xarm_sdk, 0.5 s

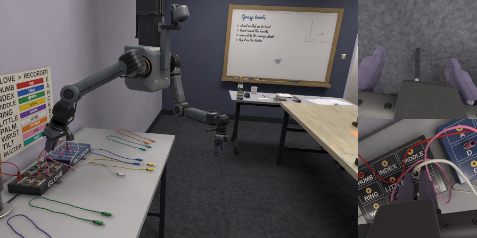R -85 -736 933, -46 -2 -89, -5 100 0, 10. L 489 48 746, 0 0 -100, 0 -100 0, 94. Base. Camera 880 -1548 1436, -38 88 -29, 91 41 5
right.set_servo_cartesian([-85.4, -735.8, 933.5, 179.7, -27.1, -177.2])
right.set_gripper_position(95)
left.set_servo_cartesian([488.6, 48.5, 745.6, -180.0, 0.0, 0.0])
left.set_gripper_position(850)
base.move(0.0, 0.0, 0.0)

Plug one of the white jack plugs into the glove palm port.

right.set_servo_cartesian([-95.6, -738.5, 886.6, 180.0, -34.7, -177.5])
right.set_gripper_position(0)
left.set_servo_cartesian([488.9, 48.9, 745.7, -180.0, 0.0, 0.0])
base.move(0.0, 0.1, 0.0)
